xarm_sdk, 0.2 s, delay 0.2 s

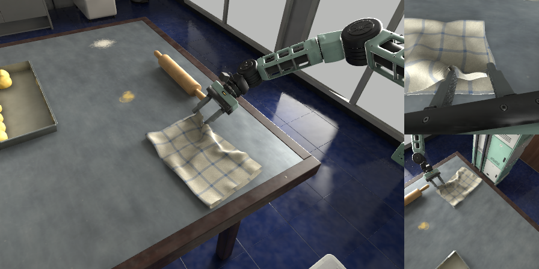R 806 138 34, 0 87 -49, 95 14 26, 52. Camera 199 568 665, 58 -42 -69, -55 -84 5
arm.set_servo_cartesian([805.8, 137.8, 34.1, 152.0, -56.4, 122.4])
arm.set_gripper_position(400)

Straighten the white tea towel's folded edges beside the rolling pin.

arm.set_servo_cartesian([813.1, 137.3, 39.2, 152.0, -56.4, 122.4])
